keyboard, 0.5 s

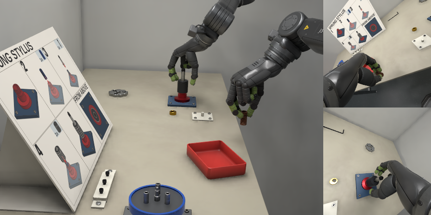R 79 348 1285, 0 100 0, -78 0 63, 53, tips 14 13 125, 24 80 125, 7 80 125, -10 40 66, -21 39 60. L 208 336 954, 0 100 0, 99 0 11, 7, tips 15 -35 124, 24 -56 125, 6 -59 125, -10 -43 56, -22 -42 51. Base. Camera 427, 1 33 94, 100 -3 0

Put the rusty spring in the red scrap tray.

R> r58 q1 L> x7
